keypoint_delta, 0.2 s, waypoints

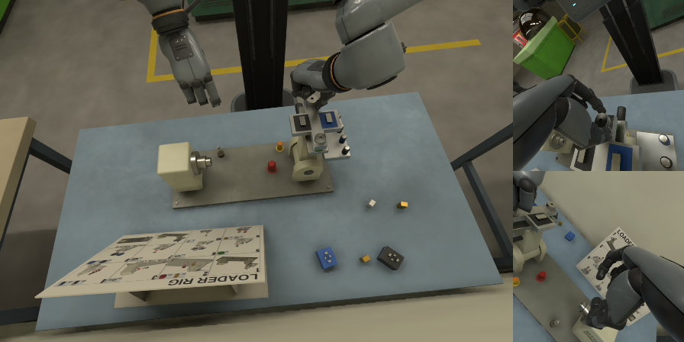R -133 434 370, 0 100 0, 35 0 -94, 17, tips 17 23 107, 26 69 109, 6 44 75, -13 40 66. L 100 473 384, 0 100 0, 65 0 -76, 12, tips 18 -25 124, 25 -64 125, 6 -44 63, -13 -42 57. Base. Camera 752, -5 92 40, 100 5 0

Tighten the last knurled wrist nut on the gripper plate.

R500500500501500496498500504t500500500i500500500m500500499r500500500 L500500498507500502492500499t500502500i500499500m500500500r500501500
